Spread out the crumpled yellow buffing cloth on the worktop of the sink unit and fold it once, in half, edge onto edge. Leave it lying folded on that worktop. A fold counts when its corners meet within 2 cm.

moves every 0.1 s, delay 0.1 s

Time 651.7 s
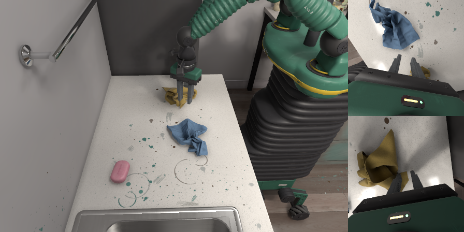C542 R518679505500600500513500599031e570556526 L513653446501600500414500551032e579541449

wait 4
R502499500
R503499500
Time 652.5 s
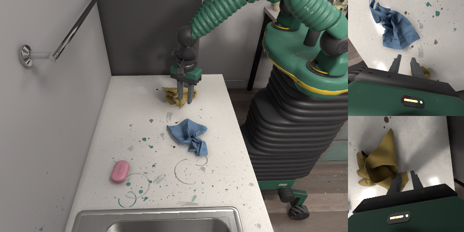C542 R518679505500600500513500599031e570556526 L513653446501600500414500551032e579541449

R501500501
hold
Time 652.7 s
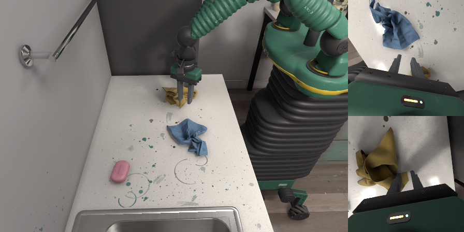C542 R519679505500600500513500599031e570556526 L513653446501600500414500551032e579541449

R501500501
R501500500
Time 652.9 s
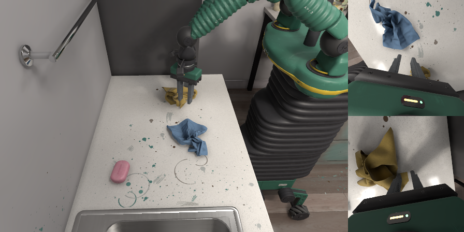C542 R518680505500600500513500599031e570556526 L513653446501600500414500551032e579541449

hold
R501500500
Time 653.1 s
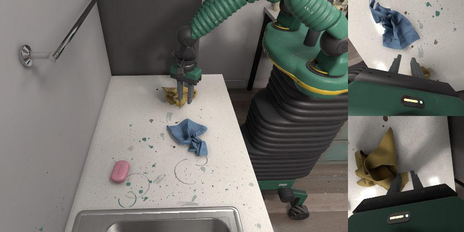C542 R518680505500600500513500599031e570556526 L513653446501600500414500551032e579541449

hold
R501500500
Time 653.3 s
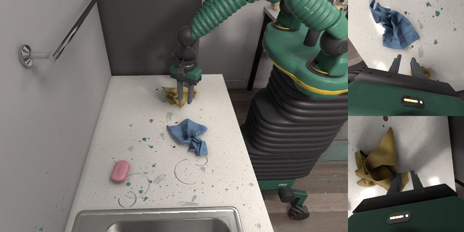C542 R518680505500600500513500599031e570556526 L513653446501600500414500551032e579541449

R501500501
R501500501
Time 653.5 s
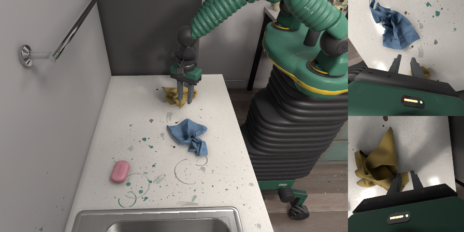C542 R518681505500600500513500599031e570556526 L513653446501600500414500551032e579541449

R501500500500500501493
R501499499
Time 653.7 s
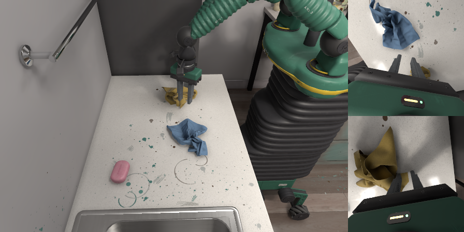C542 R518681505500600500513500599031e570557526 L513653446501600500414500551032e579541449

R501498499500500500492
R501498499
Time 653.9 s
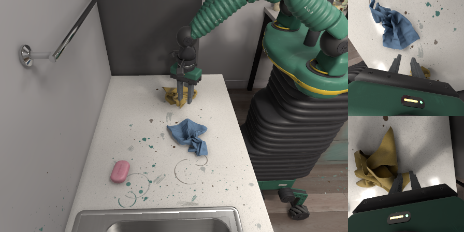C542 R518681505500600500513500599018e570557526 L513653446501600500414500551032e579541449

R501499499
R501500500
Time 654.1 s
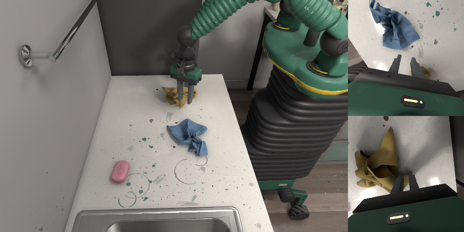C542 R518681504500600500513500599017e570557526 L513653446501600500414500551032e579541449

R501501500
hold
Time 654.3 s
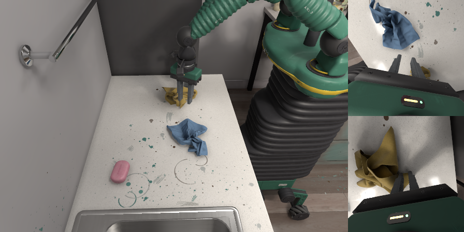C542 R518681504500600500513500599017e570557526 L513653446501600500414500551032e579541449

hold
hold
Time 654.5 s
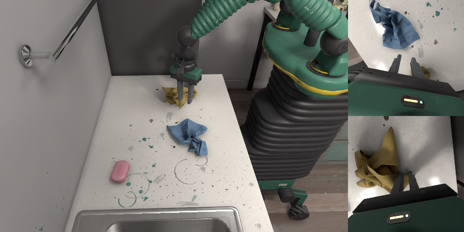C542 R518681504500600500513500599017e570557526 L513653446501600500414500551032e579541449

R501501500500500500491
hold
R502501499500500500495
